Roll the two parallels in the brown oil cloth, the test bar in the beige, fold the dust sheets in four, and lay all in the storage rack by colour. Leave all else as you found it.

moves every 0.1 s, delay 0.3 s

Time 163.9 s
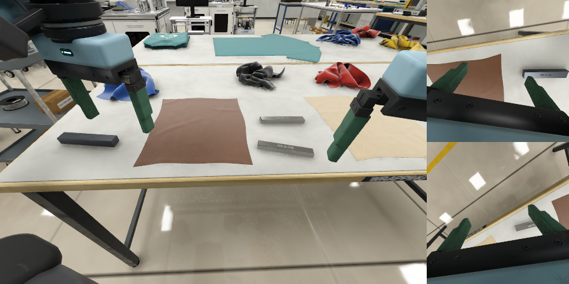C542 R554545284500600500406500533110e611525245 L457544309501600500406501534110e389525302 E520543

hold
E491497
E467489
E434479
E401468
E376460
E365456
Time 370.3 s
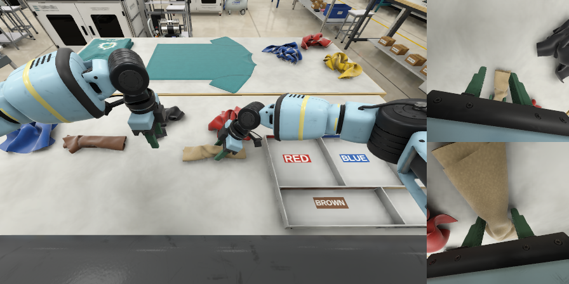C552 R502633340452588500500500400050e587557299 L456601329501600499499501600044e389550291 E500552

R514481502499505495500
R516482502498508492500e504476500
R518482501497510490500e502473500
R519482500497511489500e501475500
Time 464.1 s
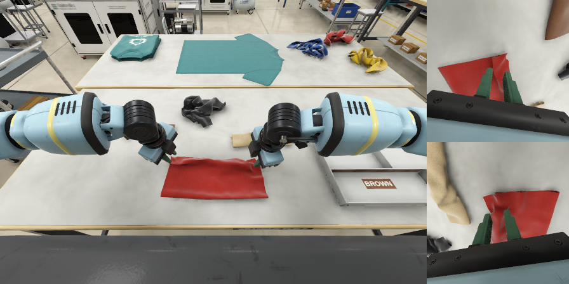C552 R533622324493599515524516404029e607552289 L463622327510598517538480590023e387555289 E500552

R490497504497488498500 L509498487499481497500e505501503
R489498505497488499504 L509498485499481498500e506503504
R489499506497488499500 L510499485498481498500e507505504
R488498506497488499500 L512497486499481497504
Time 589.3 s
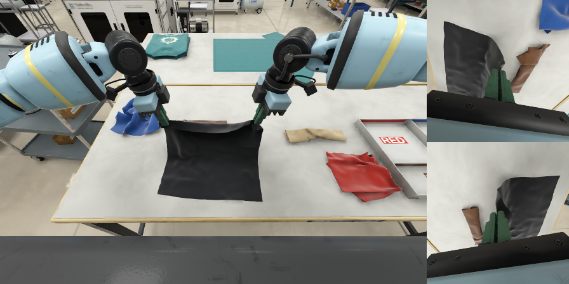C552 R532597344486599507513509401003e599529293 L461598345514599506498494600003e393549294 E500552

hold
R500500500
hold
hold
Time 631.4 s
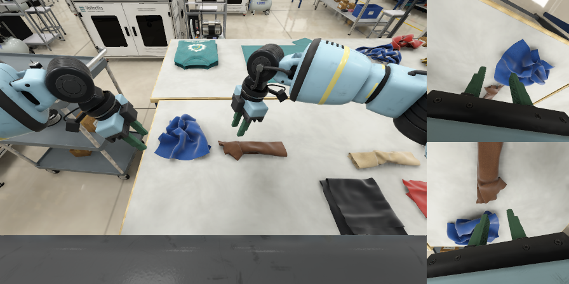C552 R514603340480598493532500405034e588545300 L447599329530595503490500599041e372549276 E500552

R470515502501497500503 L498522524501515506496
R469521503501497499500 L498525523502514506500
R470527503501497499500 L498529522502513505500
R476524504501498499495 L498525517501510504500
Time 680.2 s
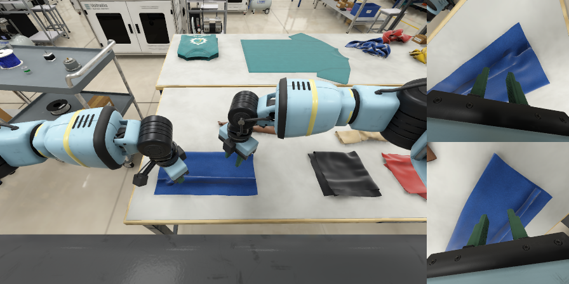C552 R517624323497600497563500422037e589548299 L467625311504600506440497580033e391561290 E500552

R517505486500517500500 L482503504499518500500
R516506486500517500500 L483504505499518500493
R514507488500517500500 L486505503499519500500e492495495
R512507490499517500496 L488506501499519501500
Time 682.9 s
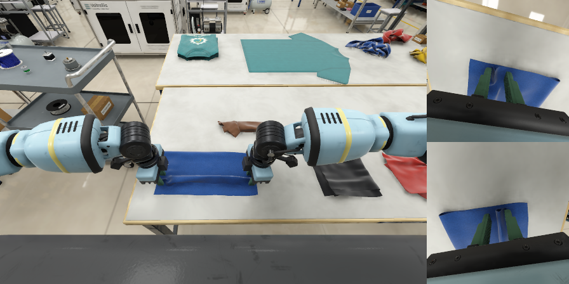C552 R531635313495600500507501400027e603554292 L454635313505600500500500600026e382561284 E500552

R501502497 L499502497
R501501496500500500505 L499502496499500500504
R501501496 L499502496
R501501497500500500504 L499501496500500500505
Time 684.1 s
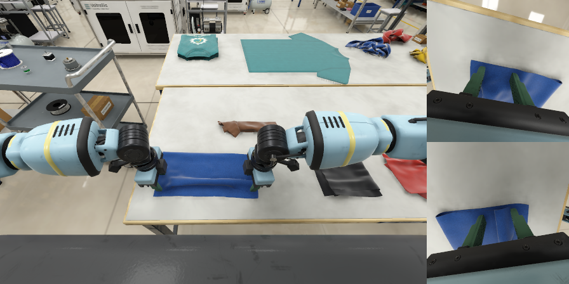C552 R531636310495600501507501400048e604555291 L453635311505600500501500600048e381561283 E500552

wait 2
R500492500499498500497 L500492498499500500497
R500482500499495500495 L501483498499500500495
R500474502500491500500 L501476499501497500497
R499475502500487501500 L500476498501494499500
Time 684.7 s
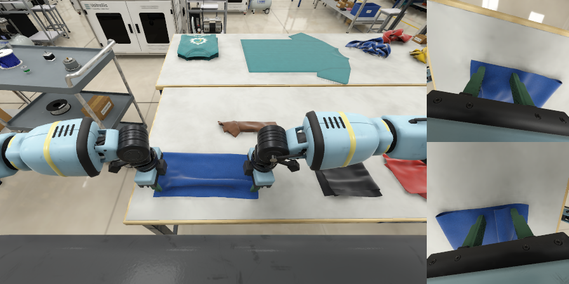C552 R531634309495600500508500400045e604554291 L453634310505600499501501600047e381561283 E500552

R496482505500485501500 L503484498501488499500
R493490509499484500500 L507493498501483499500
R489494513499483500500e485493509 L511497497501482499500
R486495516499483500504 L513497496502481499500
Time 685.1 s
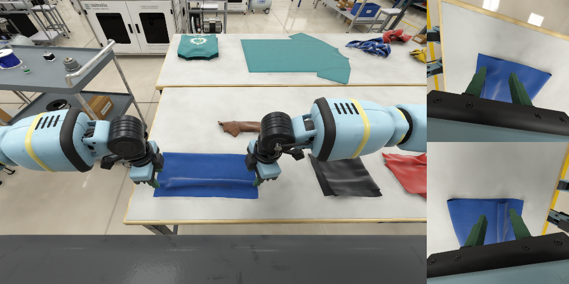C552 R530625311495600499526501403043e605549292 L454625310506600502491499600044e379557282 E500552

R483496517499483500500 L516498495502481499500
R482498518499483500500 L518499495502481499500e513503510
R481499518499483500497 L519499495502481499500
R479500518500484501500 L519499495502481499500
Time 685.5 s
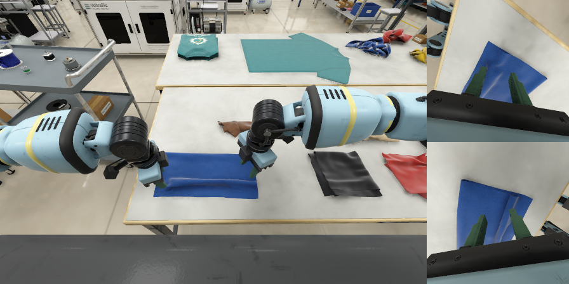C552 R525622317495600496549499413047e598547296 L459624308506600506463497593044e382559284 E500552

R478499516500484501500 L519500495501481499500
R480499514499483500505 L518501496501481499503
R481499514499483500500 L517501497502481499500
R480500513499483501500 L517501496501481498495
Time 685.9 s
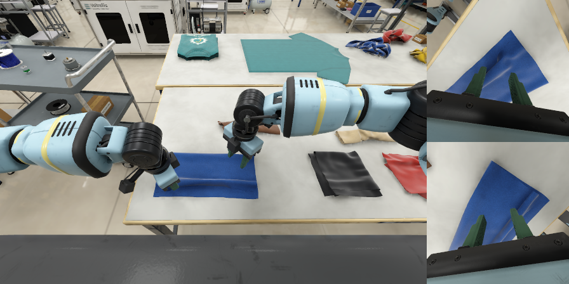C552 R516622325496600493570498428047e587548300 L467623305505599510438495578044e389561289 E500552

R477502512499483501500 L519502496501481497500
R475503511499483501496 L520504497501481498494
R473505511498483502500 L520505497501481498500e521509508
R474506511498484502500 L520505497501481498500e521508506
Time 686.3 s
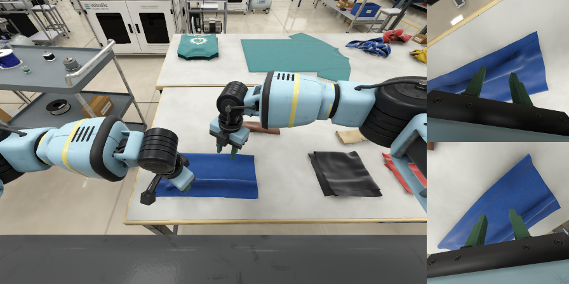C552 R507622331497600491586497449042e575550303 L475624304505599513418496557040e396566292 E500552

R475508509499484501500 L518506497501481498500e519511504
R477509507499483501496 L516507498501481498496e517512502
R483511505498483501500 L512509499501481497500e513513501
R488510505499484502500 L509508499501482497500
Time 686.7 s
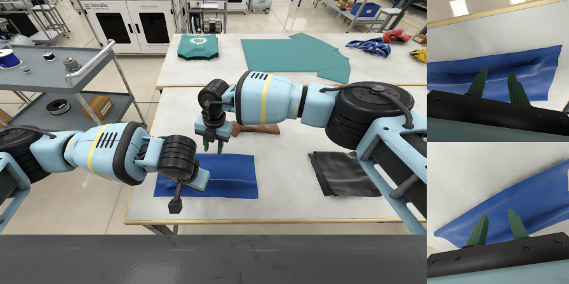C552 R495625336498599487596498472038e561553304 L484626303503599516405498531039e405570295 E500552

R494513504500488501500 L504511499501487499500
R498513503500493501500 L501512499501493499500
R501513501 L499511500500497499500
R500509500 L499508501
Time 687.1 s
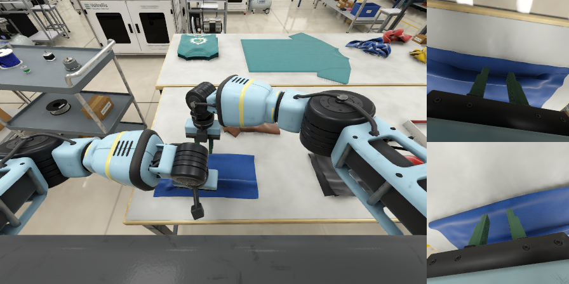C552 R490629337500599485600499494034e551557303 L488630302502598518400501506035e410575295 E500552

R500505500 L500504500
hold
hold
hold
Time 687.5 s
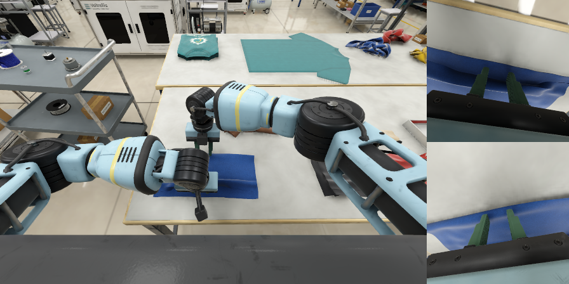C552 R490633338499599484600500497034e550559302 L488634302502598518400501504035e410577293 E500552

R500501500 L500501500
R500502500 L500502500
R500503500 L500503500
R500504500 L500504500
R500504500 L500504500
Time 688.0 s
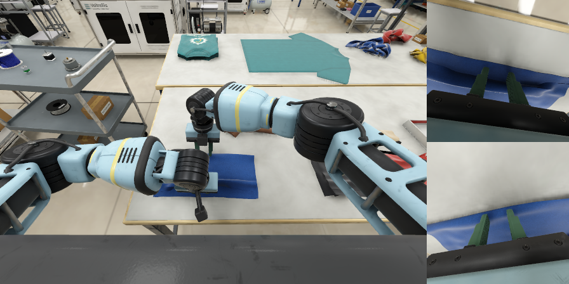C552 R490634338499599484600500497034e550560302 L488634302502598518400501504035e410578293 E500552

R500504500 L500504500
R500504500 L500504500500500500497
R500504500 L500504500500500500509
R500504500
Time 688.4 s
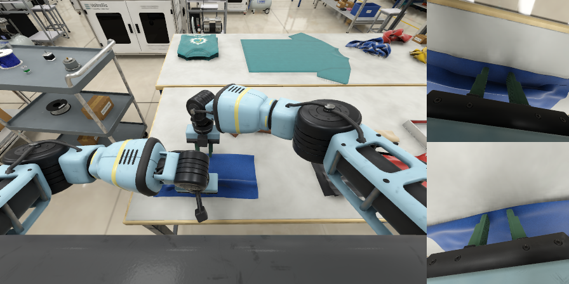C552 R490635338499599484600500497034e550561302 L488635302502598518400501504035e410578293 E500552

L499503500
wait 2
R500504500500500500494 L499503500500500500495
R500503500
hold
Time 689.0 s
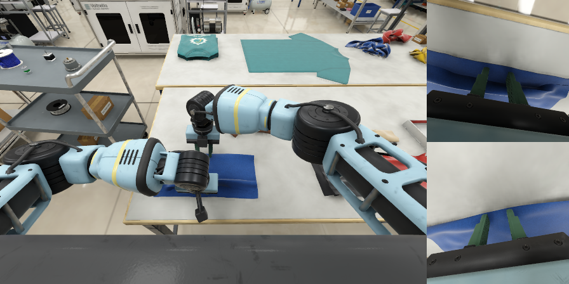C552 R490636338499599485600500497034e550561302 L488635302502598518400501504033e410578293 E500552

hold
R501503500499500500496 L500503500499500500496
hold
hold
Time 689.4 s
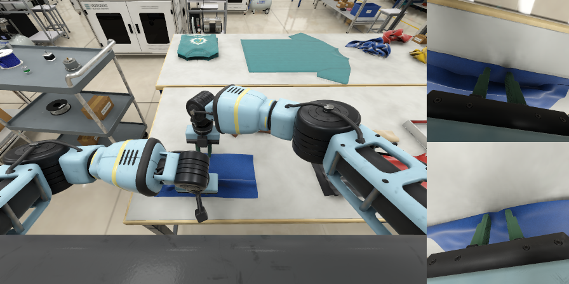C552 R490636338499599485600500497029e550561302 L487635302502598518400501504029e410578293 E500552

hold
R500503500500500499495 L500503500500500500494
hold
R501504500500500500500
L500504501
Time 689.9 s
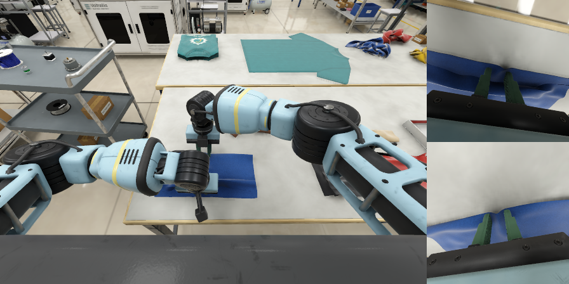C552 R490636338499599484600500497021e549561302 L488635302502598518400501504020e410578294 E500552

R501503500500500500496 L500504501500499500496
hold
R500504500 L500503500500500500500
hold
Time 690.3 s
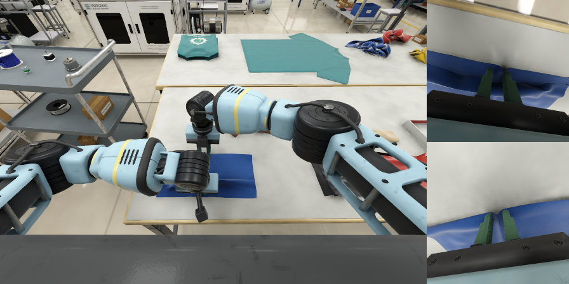C552 R490636338500599485600500497017e550561302 L488635302502598518400501504017e410578294 E500552

R501504500499500500495 L499503500500500500495
hold
R501503500 L500504500
hold
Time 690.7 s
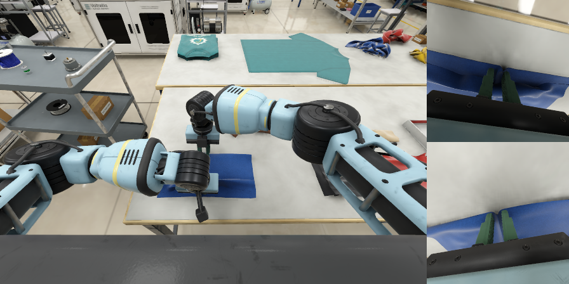C552 R490636338499599485600500497012e550561302 L488635302502598518400501504012e410578294 E500552

R500504500500500500497 L500503500499500500497
L500503500499500500497
L500504500500500500500
R501503500
R501503500500500499497 L499503500500500500497
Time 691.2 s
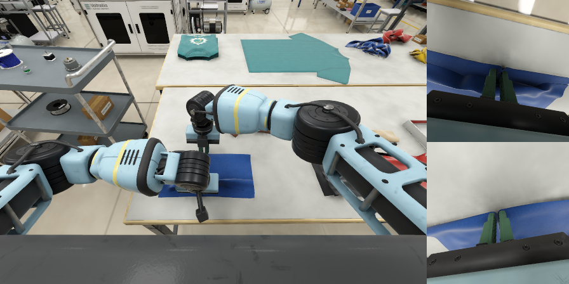C552 R490636338499599484600500497008e550561302 L488635302502598518400501504009e410578294 E500552

hold
R500504500
L500504500500500500503
L500504500500500500495
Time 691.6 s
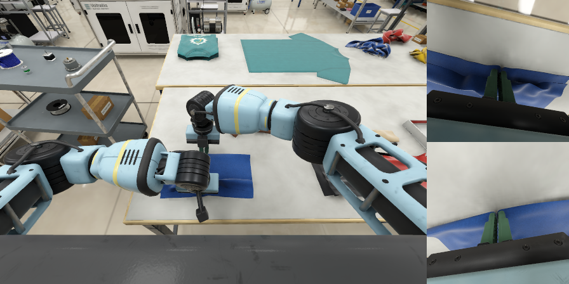C552 R490636338500599485600499497005e550561302 L488635302502598518400501504004e410578293 E500552

R500504500499500500490
hold
R501503500500500500500
L500503500
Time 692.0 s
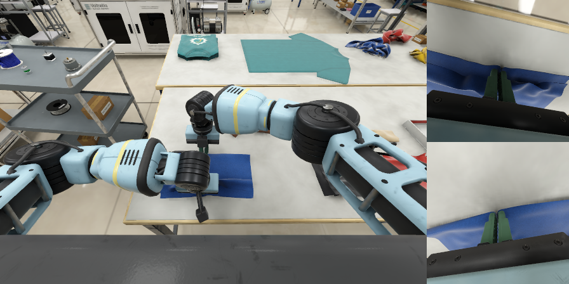C552 R490636338500599484600499497004e549561302 L488635302502598519400501504004e410578294 E500552

R501504501
hold
hold
L500504500
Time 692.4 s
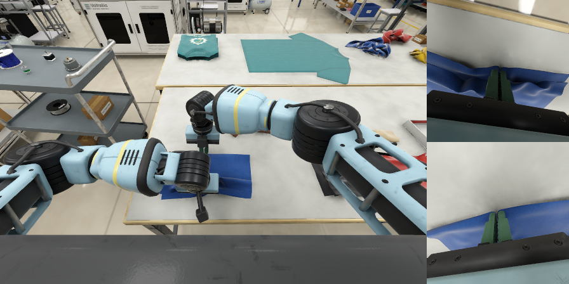C552 R490636338500599485600500497004e550561302 L488635302502598519400501504002e410578293 E500552

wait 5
R501499501 L499499500
R501493501 L499493500
R501482502 L500484500
R501474502 L501476499
R501472501 L500472499
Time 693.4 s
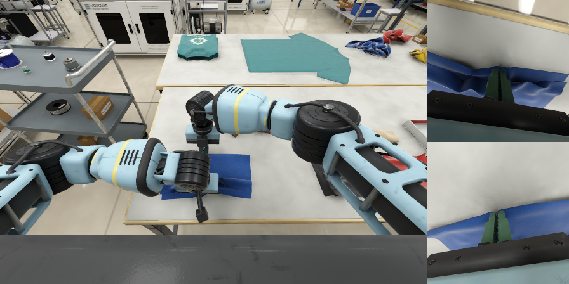C552 R490634337500599484600499497004e550560302 L488634302502598518400501504002e410578293 E500552

R501472500 L499472499
R500472500 L499472499e501484506
R499473499 L500472499e503483506
R499472499 L501472499e503485506
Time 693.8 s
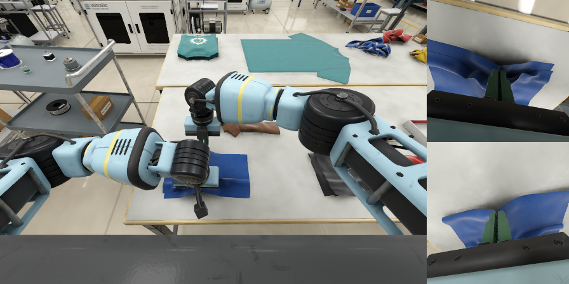C552 R490623338500599485600499497004e553553303 L488622302502598519400501504002e410573295 E500552

R500472499 L501473499e503485506
R500472500 L501473501e503478507
R499473500501499500500 L501472502e502472507
R499474499502499500500 L501473501500499500500e502473506
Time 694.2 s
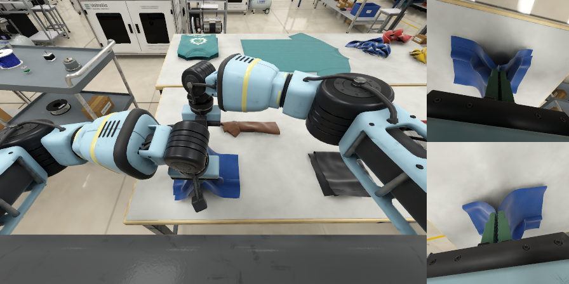C552 R490611337500599485600499497004e554547304 L488610302502598518400501504002e411566298 E500552

R500473499502499500500 L501473499501499500500e503473505
R501472499502499500500 L501472499501499501500e503470505
R501471500 L503471500501499501500e504471504
R501473501502499500500 L504472501501499500500e505472503
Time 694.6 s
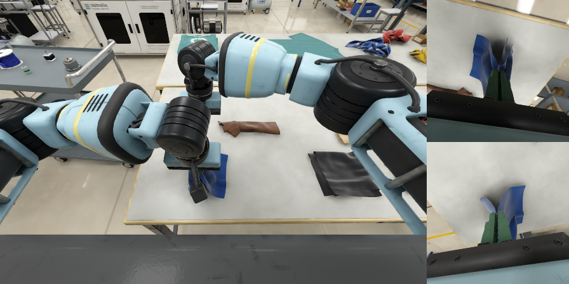C552 R490599337500599487600499498004e555540304 L488598302502598519400501503002e412555301 E500552

R501473501502499500500 L505473502501499500500e504469502
R501473500502499501500 L505474501e505474501
R502473500502499501500 L505474501501499500500e506480500
R503481500 L504481500e504484500
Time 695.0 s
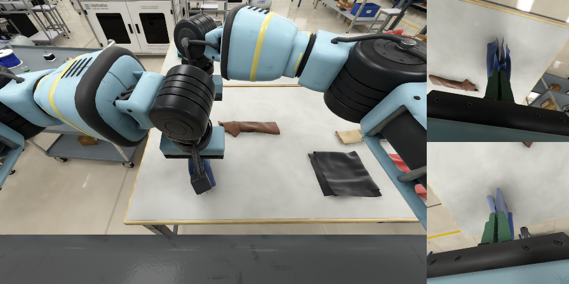C552 R490586337500599490600500499004e557533304 L490586302501598521400501501002e414541302 E500552

R503487500501500500500 L502487500e502485499
R502494500 L500493500
hold
R500501500
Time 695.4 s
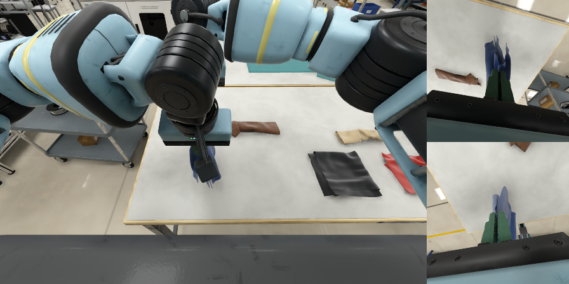C552 R491578337499600492600501500004e558529303 L491577302500598522400500500002e416533302 E500552

hold
hold
hold
hold
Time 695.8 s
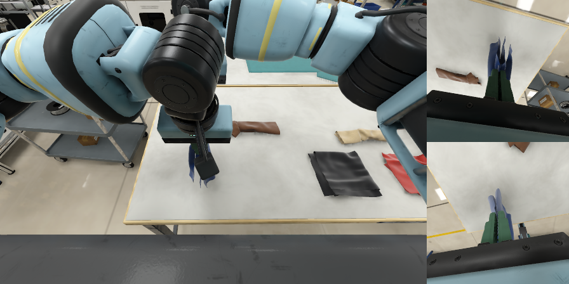C552 R491577338500600492600500500004e558528303 L491577302501598522400500501002e416533302 E500552

hold
hold
hold
hold
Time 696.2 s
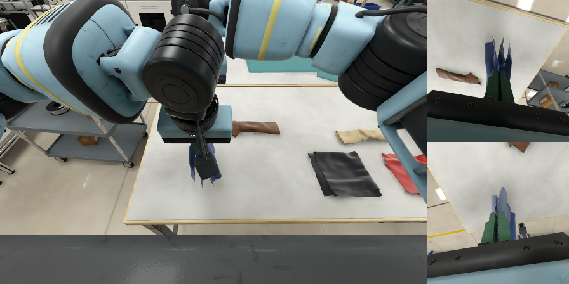C552 R491577338500600492600500500004e558528303 L491577302501598522400501501002e416533302 E500552

hold
hold
B500498500
B501496500
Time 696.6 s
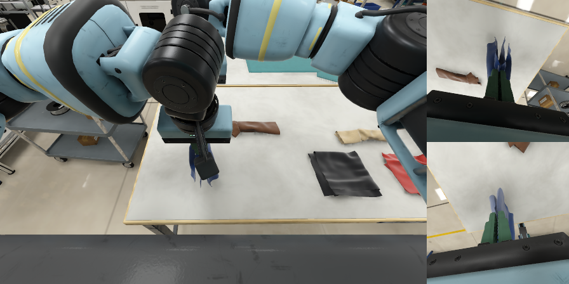C552 R491577338500600492600500500004e558528303 L491577302501598522400501501002e416533302 E500552

B501495500
B501494500
B501493500
B501491500
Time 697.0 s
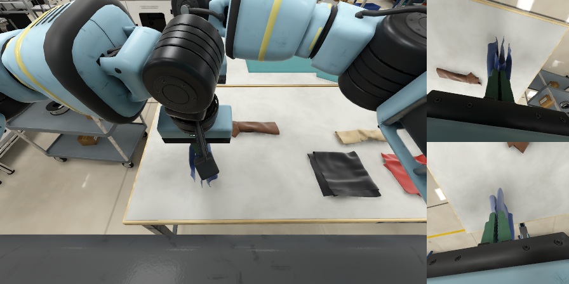C552 R491577338500600493600500500004e558528303 L491577302501598522400501501002e416533302 E500552

R500500500 B501490500
B501489500
B501487500
B502485500
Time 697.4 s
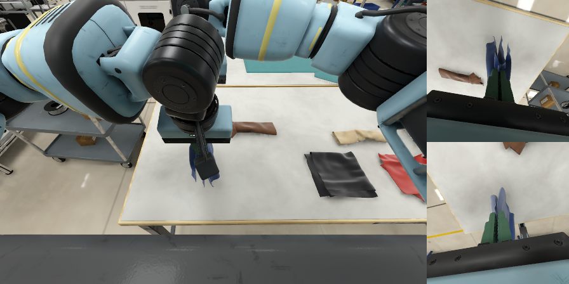C552 R491577338500600492600500500004e558528303 L491577302501598522400501501002e416533302 E500552

B502484500
B502483500
B502482500
B502481500
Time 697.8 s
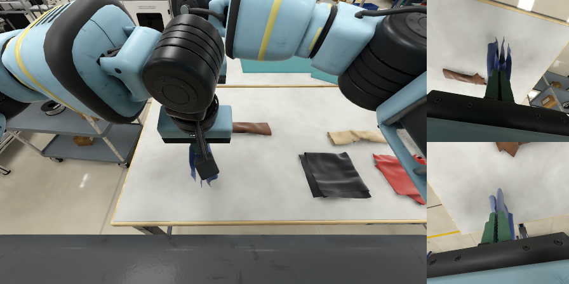C552 R491577338500600493600500500004e558528303 L491577302501598522400501501002e416533302 E500552

B503480500
B503478500
B503477500
B503476501
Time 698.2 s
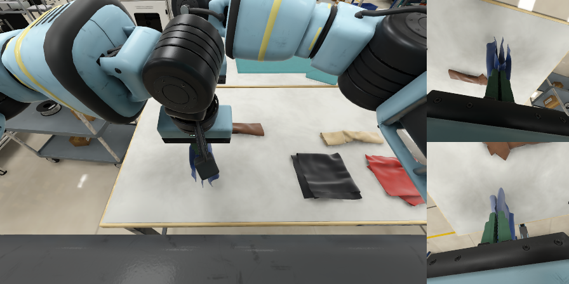C552 R491577338500600493600500500004e558528303 L491577303501598522400501501002e416533302 E500552

B503475501
B503474500
B503472500
B503471500
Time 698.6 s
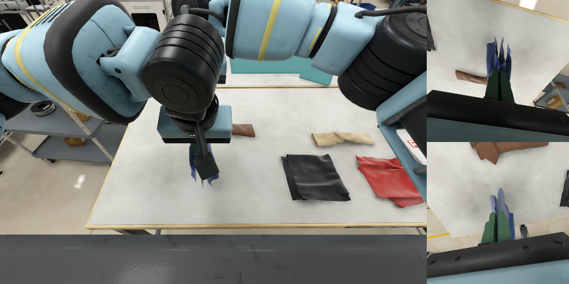C552 R491577338500600492600500500004e558528303 L491577302501598522400501501002e416533302 E500552

B503470500
B504470500
B504469500
B504468500
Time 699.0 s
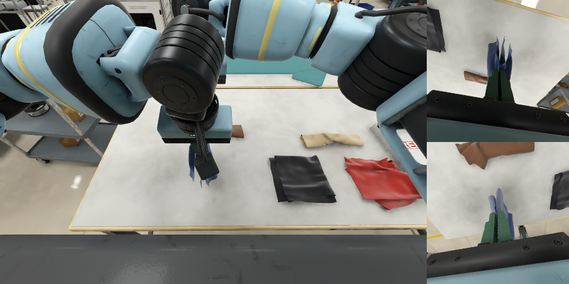C552 R491577338500600492600500500004e558528303 L491577302501598522400501501002e416533302 E500552

B504467500
B504466500
B504465500
B504464500
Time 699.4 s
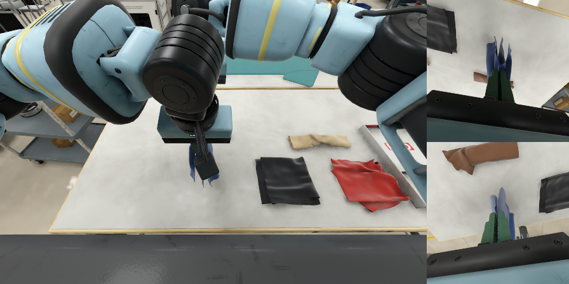C552 R491577338500600492600500500004e558528303 L491577302501598522400501501002e416533302 E500552

B504464500
B504463501
B505463501
B505462500
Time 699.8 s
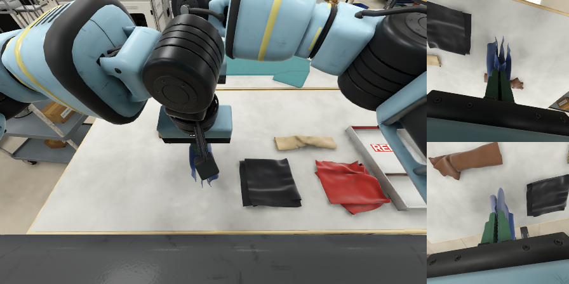C552 R491577338500600492600500500004e558528303 L491577302501598522400501501002e416533302 E500552

B505461500
B505461500
B504461500
B504460500
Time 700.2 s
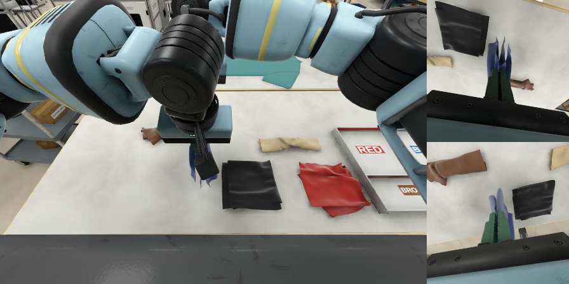C552 R491577338500600492600500500004e558528303 L491577302501598522400501501002e416533302 E500552

B505459500
B505459500
B505459500
B505459500
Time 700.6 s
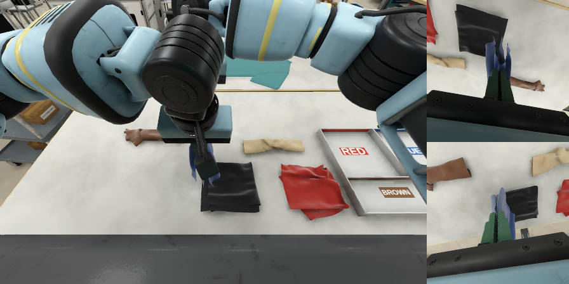C552 R491577338500600493600500500004e558528303 L491577303501598522400501501002e416533302 E500552

B505459501
B505459501
B505459500
B505459500
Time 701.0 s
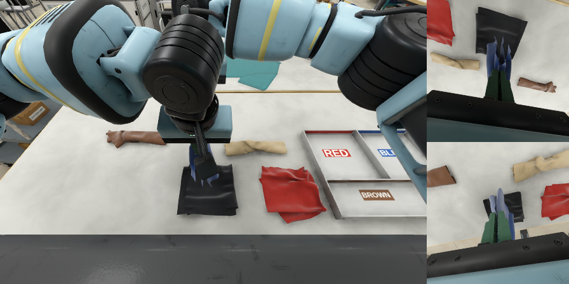C552 R491577338500600492600500500004e558528303 L491577302501598522400501501002e416533302 E500552

B505459500
B505459500
B505459500
B505459500
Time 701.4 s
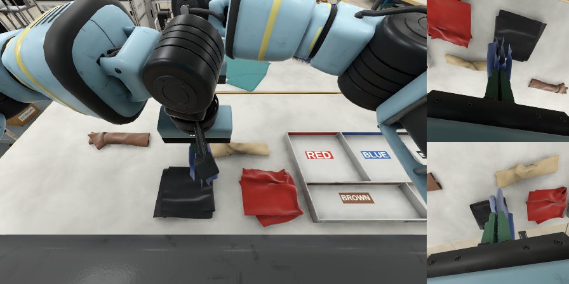C552 R491577338500600492600500500004e558528303 L491577302501598522400501501002e416533302 E500552

B505459500
B504459500
B504460501
B505460501
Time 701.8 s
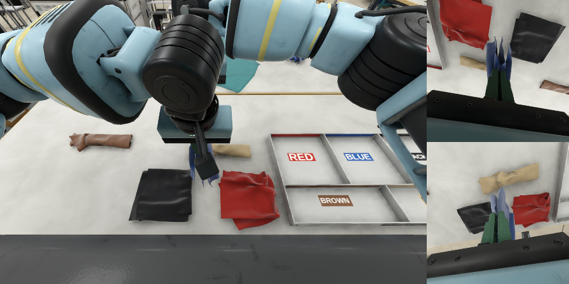C552 R491577338500600492600500500004e558528303 L491577302501598522400501501002e416533302 E500552

B505461500
B505461500
B505462500
B504462500
